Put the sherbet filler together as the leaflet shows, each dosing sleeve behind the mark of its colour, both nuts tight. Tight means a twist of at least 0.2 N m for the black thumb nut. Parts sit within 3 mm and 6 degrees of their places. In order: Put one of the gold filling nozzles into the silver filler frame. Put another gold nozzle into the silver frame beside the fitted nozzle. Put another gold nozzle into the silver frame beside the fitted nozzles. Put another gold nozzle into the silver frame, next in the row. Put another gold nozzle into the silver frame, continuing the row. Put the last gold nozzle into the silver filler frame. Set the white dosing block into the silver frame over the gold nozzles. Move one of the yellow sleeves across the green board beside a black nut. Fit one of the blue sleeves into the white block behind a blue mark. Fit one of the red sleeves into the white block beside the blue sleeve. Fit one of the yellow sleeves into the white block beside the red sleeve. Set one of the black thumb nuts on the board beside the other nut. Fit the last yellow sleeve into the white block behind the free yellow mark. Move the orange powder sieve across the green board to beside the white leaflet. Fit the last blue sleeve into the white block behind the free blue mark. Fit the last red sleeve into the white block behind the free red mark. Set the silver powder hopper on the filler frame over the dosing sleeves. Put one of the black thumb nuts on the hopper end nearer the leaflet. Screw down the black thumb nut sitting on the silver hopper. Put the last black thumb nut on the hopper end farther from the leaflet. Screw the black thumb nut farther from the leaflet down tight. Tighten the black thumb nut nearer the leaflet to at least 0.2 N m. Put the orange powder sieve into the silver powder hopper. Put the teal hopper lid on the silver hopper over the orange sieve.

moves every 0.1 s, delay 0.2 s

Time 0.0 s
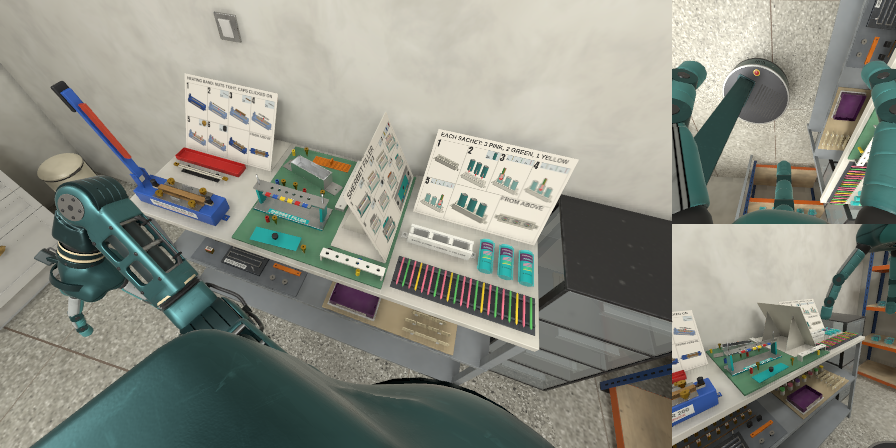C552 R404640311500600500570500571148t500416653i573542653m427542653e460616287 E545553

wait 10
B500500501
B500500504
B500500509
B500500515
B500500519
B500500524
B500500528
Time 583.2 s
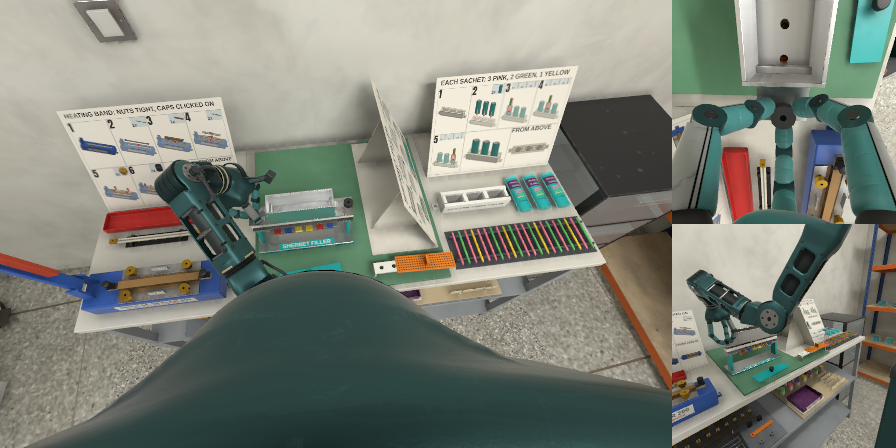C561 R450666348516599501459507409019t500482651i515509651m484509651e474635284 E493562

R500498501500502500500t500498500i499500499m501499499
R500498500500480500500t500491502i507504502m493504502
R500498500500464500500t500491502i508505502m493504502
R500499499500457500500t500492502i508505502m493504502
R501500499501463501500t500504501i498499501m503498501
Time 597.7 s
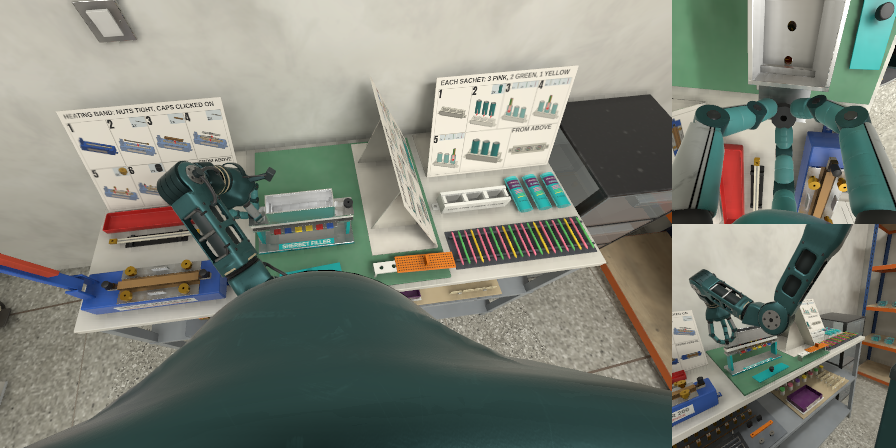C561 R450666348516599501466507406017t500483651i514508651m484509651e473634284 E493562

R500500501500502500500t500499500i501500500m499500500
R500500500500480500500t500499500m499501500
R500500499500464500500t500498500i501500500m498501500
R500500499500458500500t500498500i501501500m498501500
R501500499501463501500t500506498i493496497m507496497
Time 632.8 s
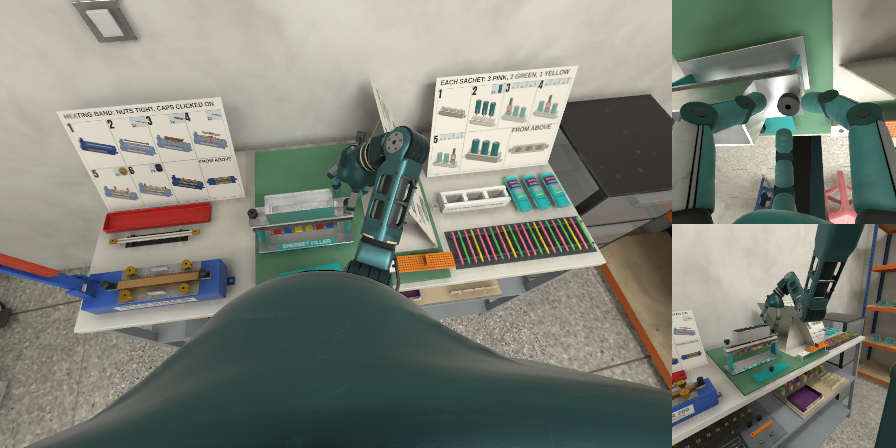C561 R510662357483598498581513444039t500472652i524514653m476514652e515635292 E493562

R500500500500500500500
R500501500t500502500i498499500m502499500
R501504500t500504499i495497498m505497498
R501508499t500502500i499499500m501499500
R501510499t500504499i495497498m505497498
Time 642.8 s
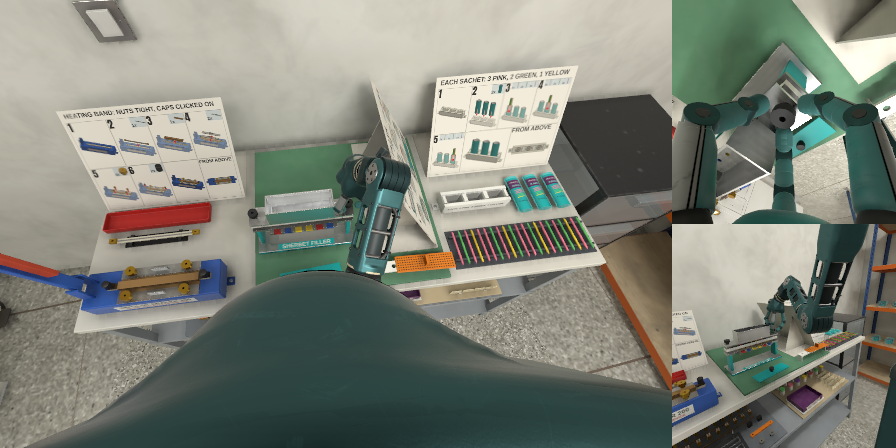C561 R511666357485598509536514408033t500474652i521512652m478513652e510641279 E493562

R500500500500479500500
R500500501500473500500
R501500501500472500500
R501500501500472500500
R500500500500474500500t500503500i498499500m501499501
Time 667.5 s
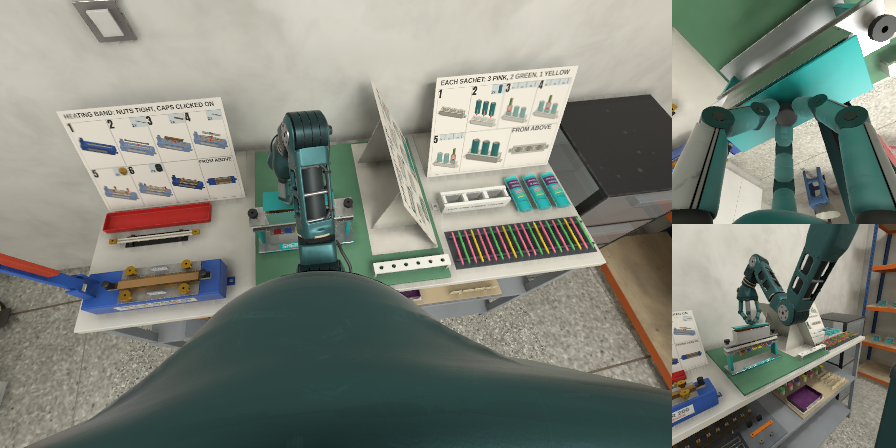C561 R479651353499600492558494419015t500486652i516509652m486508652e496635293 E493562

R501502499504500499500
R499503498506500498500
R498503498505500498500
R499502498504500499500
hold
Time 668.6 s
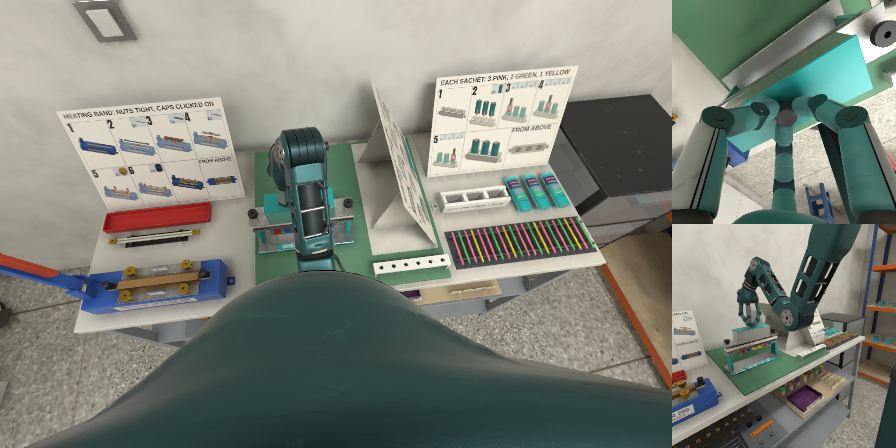C561 R479653353501600502558500419015t500486652i515509652m486508652e496638287 E493562

Rt500499500i501500500m499500500
Rt500499500i501501500
Rt500498499i501501499m499501499
Rt500498499i502501499m498501499
Rt500494500i504502500m495503500
Ri504502500
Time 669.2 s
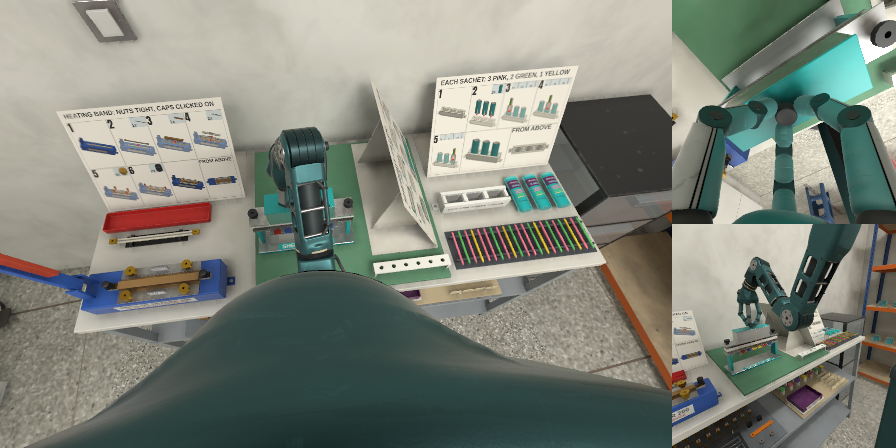C561 R479653353501600501558500419020t500484652i518510653m485509652e496638287 E493562

Ri502501500m497502501
Rt500498500
Rt500496500i501501500m497502500
Rt500494500i504502500m495503500
hold
hold
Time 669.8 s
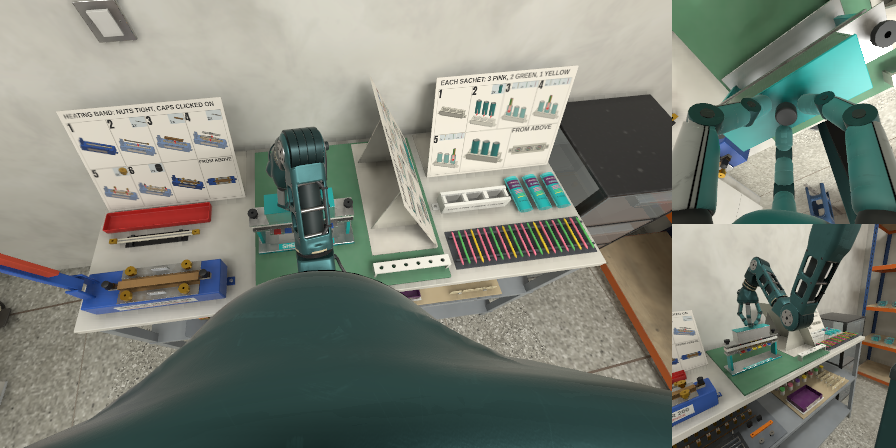C561 R479653353501600501558500419030t500477652i521512652m480512652e496638287 E493562

Rt500498500i502501500m498501500
hold
R500498499t500497500i503502500m498501500
R500491499t500492500i507504500m493504500
R500483499t500491500i508505500m492505500
R500478499
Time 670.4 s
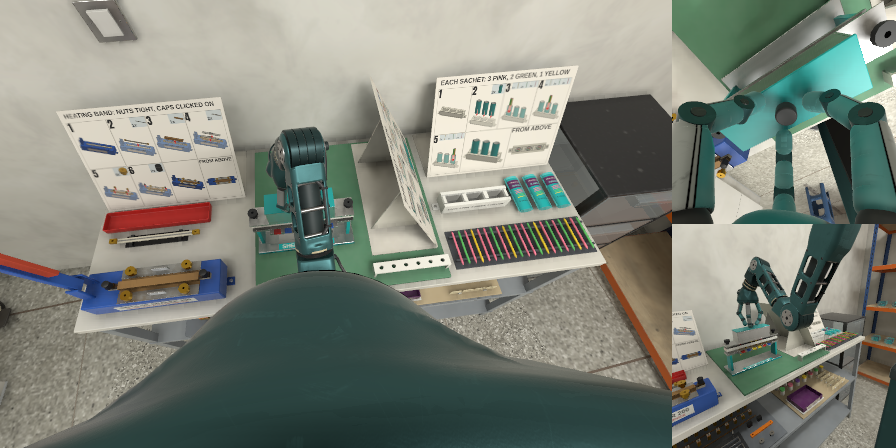C561 R479653353501600501558500419042t500471652i525515652m475515652e496638287 E493562

R501477497i503502500
R503478489
R505479480
R504481477
R503488485
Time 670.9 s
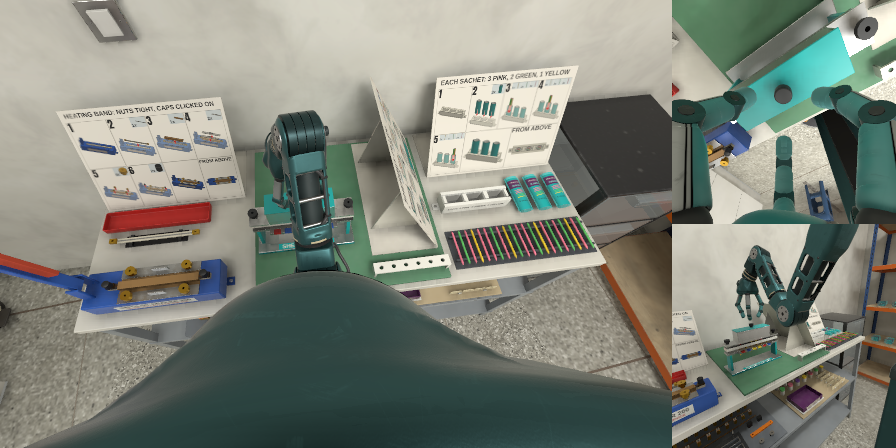C561 R479643351501600502558501419060t500462652i533519652m467519652e495635292 E493562

R501496494
hold
hold
hold
R500499500
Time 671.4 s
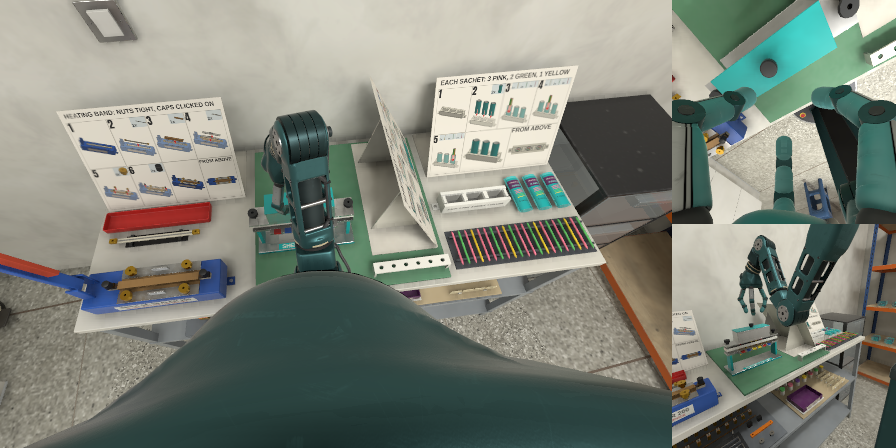C561 R481638344501600502558501419060t500462652i533519652m467519652e496635293 E493562

R500495500e499495500
R500487500e500488500
R500479500e499480500
R500474500e499476502
R500472500e499475503
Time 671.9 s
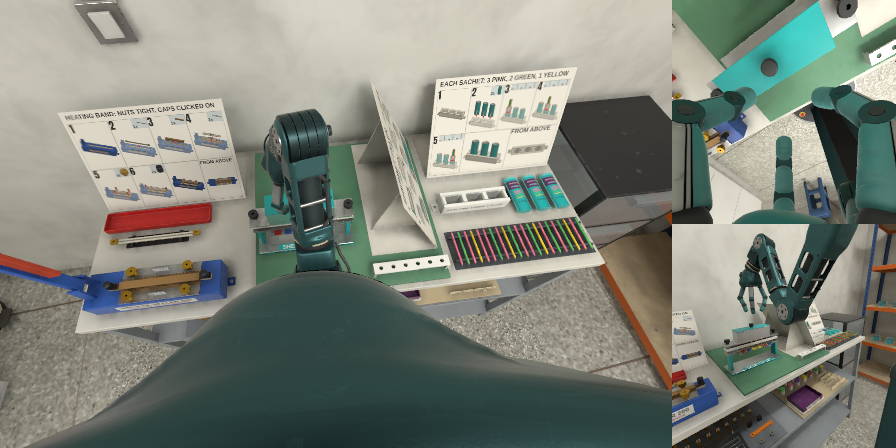C561 R481637344501600501558500419060t500462652i533519652m467519652e495635293 E493562

R500474500e499476501
R500476500e500477500
R500479500e500478499
R500484500e500481495
R500492500e500489495
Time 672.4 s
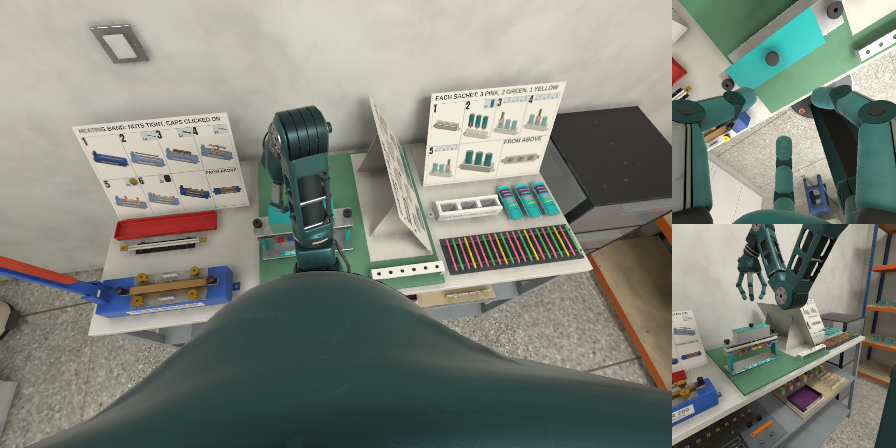C561 R481636344501600502558500419060t500462652i533519652m467519652e495634294 E493562

hold
hold
hold
hold
R500499500
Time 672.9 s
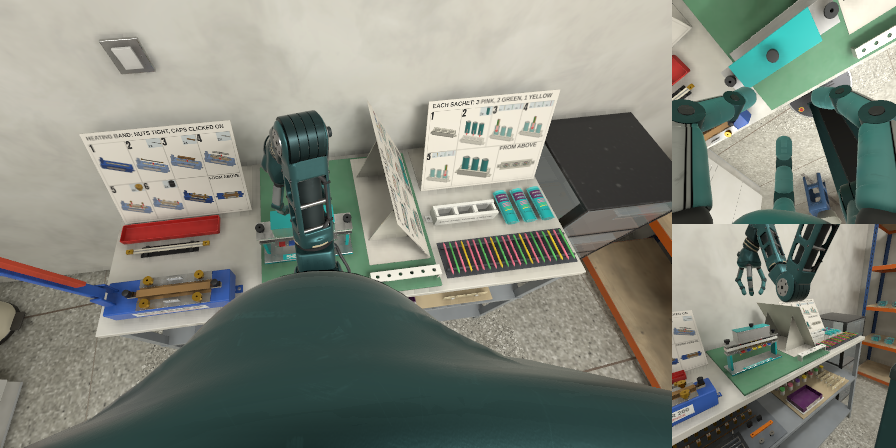C561 R481638344502600501558500419060t500462652i533519652m467519652e495635292 E493562

hold
hold
hold
hold
hold
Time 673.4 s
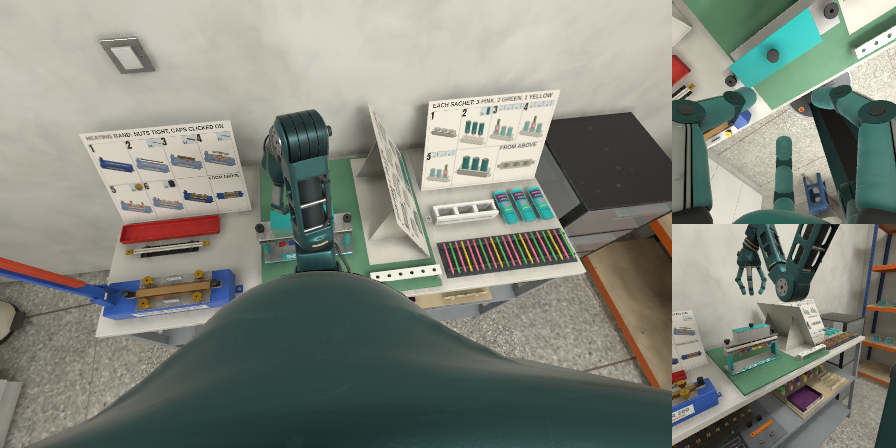C561 R481638344501600501558500419060t500462652i533519652m467519652e495635293 E493562

hold
hold
hold
hold
hold
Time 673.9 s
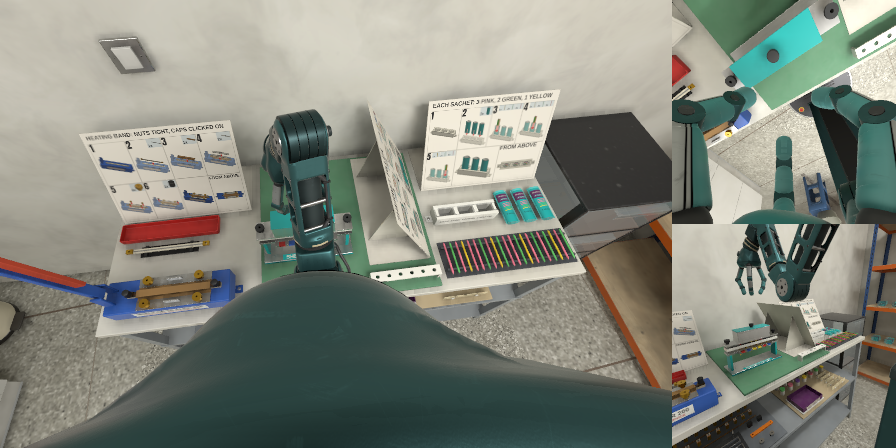C561 R481638344501600501558500419060t500462652i533519652m467519652e495635293 E493562

done
